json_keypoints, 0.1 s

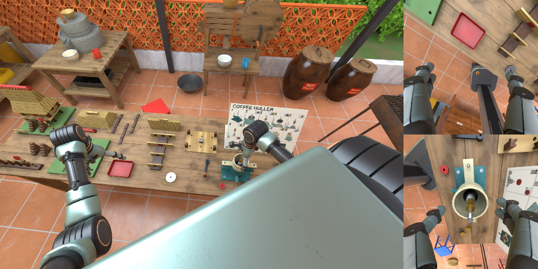R 320 -353 954, -1 0 -100, 85 -53 -1, 93, tips 0 -56 146, 12 54 147, -12 54 147. L 545 237 1011, 0 0 -100, 0 -100 0, 126, tips 0 75 145, 12 -74 147, -12 -74 147. Base. Head -26 57. Camera 116 -31 1680, 48 -23 -84, -44 -90 0
{"right": {"points": [321.2, -353.6, 1073.6, 272.4, -323.7, 953.9, 368.5, -383.2, 953.3], "thumb": [0.0, -55.8, 145.8], "index": [11.5, 54.4, 146.8], "middle": [-11.5, 54.3, 146.9]}, "left": {"points": [545.0, 236.8, 1131.2, 544.8, 163.9, 1011.1, 544.8, 310.0, 1011.3], "thumb": [0.0, 75.1, 145.4], "index": [11.5, -74.1, 146.5], "middle": [-11.5, -74.1, 146.5]}, "base": [0.0, 0.0, 0.000], "head": [-0.452, 1.002]}

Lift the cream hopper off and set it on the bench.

{"right": {"points": [320.9, -354.7, 1071.4, 271.7, -325.0, 951.8, 368.4, -383.7, 950.9], "thumb": [0.0, -55.7, 145.7], "index": [11.5, 54.7, 146.8], "middle": [-11.5, 54.7, 146.9]}, "left": {"points": [545.1, 236.8, 1131.1, 544.8, 163.8, 1011.1, 544.8, 309.9, 1011.1]}, "base": [-0.1, 0.2, 0.000]}
